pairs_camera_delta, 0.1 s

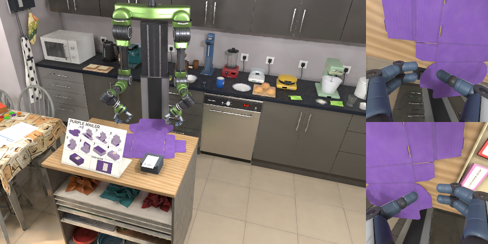R -437 4 2145, 14 85 51, -99 11 8, 32, tips 0 -24 127, 12 25 130, -12 25 130. L -76 20 2146, -21 83 51, -98 -18 -10, 32, tips 0 25 128, 12 -24 130, -12 -24 130. Base. Camera 1249, 4 -85 -52

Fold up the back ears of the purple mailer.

R: position x=+1 y=+6 z=+3 grip=+8 thumb thumb_x=+0 thumb_y=-5 thumb_z=+2 index index_x=+0 index_y=+4 index_z=+1 middle middle_x=+0 middle_y=+4 middle_z=+1 | L: position x=+1 y=+6 z=+3 grip=+7 thumb thumb_x=+0 thumb_y=+4 thumb_z=+1 index index_x=+0 index_y=-4 index_z=+1 middle middle_x=+0 middle_y=-4 middle_z=+1 | base forward=+0 left=+0 turn_left=+0.0
